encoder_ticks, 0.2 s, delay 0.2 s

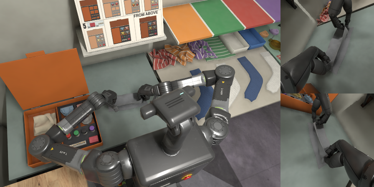R joints 90 45 -103 126 -133 53 -124, 409 -73 845, 1 1 -100, 77 64 1, 0, tips 14 42 123, 21 57 125, 5 52 124, -13 51 122, -28 53 110. L joints 63 51 -70 119 58 -59 21, 439 114 843, 0 -1 -100, -69 72 -1, 1, tips 17 -39 123, 21 -55 125, 4 -55 125, -12 -51 122, -28 -52 109. Torso joints 251. Base. Camera -114 215 1901, 46 -23 -86, -34 -94 7
3068,2565,874,3479,530,2653,632,0,14,42,123,21,57,125,5,52,124,-13,51,122,-28,53,110,2769,2624,1248,3400,2712,1375,2283,1,17,-39,123,21,-55,125,4,-55,125,-12,-51,122,-28,-52,109,251,0,0,2048

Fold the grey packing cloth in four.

3088,2564,883,3444,569,2631,594,0,16,47,121,20,51,123,5,52,124,-13,51,122,-28,53,110,2784,2610,1259,3367,2733,1383,2259,0,16,-45,121,21,-50,124,4,-53,124,-12,-51,122,-28,-53,109,251,0,0,2048
